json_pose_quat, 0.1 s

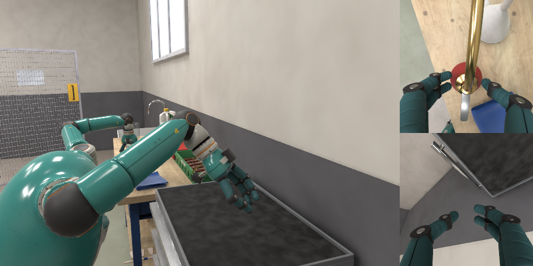R 495 -486 1175, 55 -32 -77, 60 79 9, 27, tips 0 -23 145, 12 22 146, -12 22 146. L 295 645 1011, 6 19 -98, 94 -33 0, 54, tips 0 36 145, 12 -34 146, -12 -35 146. Camera 203 -1064 1469, 28 94 -19, 96 -29 -2
{"right": {"position": [0.495, -0.486, 1.175], "rotation": [0.331, 0.316, 0.887, -0.065], "gripper": 0.027, "thumb": [0.000, -0.023, 0.145], "index": [0.012, 0.022, 0.146], "middle": [-0.012, 0.022, 0.146]}, "left": {"position": [0.295, 0.645, 1.011], "rotation": [0.060, -0.811, -0.576, -0.082], "gripper": 0.054, "thumb": [0.000, 0.036, 0.145], "index": [0.012, -0.034, 0.146], "middle": [-0.012, -0.035, 0.146]}}

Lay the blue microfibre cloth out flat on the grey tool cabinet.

{"right": {"gripper": 0.028, "thumb": [0.000, -0.023, 0.146]}, "left": {"position": [0.292, 0.638, 1.041]}}
